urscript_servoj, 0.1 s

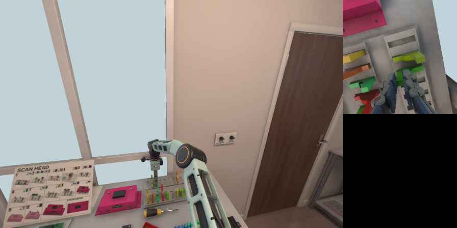R joints 8 66 38 58 -38 67 -63, 677 101 78, 0 0 -100, 100 -1 0, 13. Torso joints 453. Base. Camera 12 117 757, 94 -18 -28, -19 -98 0
servoj([0.1458, 1.1506, 0.6712, 1.0109, -0.6663, 1.1719, -1.1018])
rq_move(231)
set_torso([0.453])
set_base([0.000, 0.000, 0.0000])

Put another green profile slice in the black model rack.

servoj([0.1474, 1.1220, 0.6784, 1.0050, -0.6528, 1.2039, -1.1088])
rq_move(240)
